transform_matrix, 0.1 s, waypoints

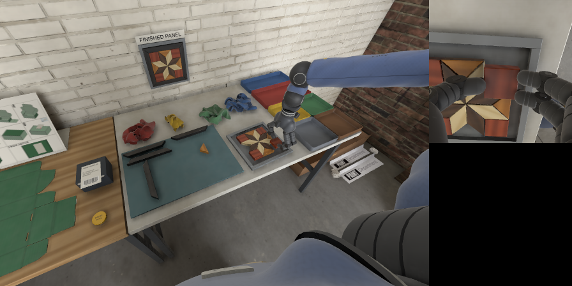R 617 -528 852, 0 0 -100, -99 -15 0, 40, tips 0 -32 159, 15 31 161, -15 31 160. Camera 130 -34 1532, 63 -21 -74, -31 -95 0
matrix: 0.145 -0.989 -0.005 0.617 -0.989 -0.145 0.004 -0.528 -0.004 0.004 -1.000 0.852; gripper: 0.040; thumb: 0.000 -0.032 0.159; index: 0.015 0.031 0.161; middle: -0.015 0.031 0.160

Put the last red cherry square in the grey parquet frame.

matrix: 0.150 -0.989 -0.002 0.619 -0.989 -0.150 0.001 -0.529 -0.001 0.002 -1.000 0.848; gripper: 0.026; thumb: 0.000 -0.016 0.151; index: 0.015 0.018 0.156; middle: -0.015 0.019 0.155
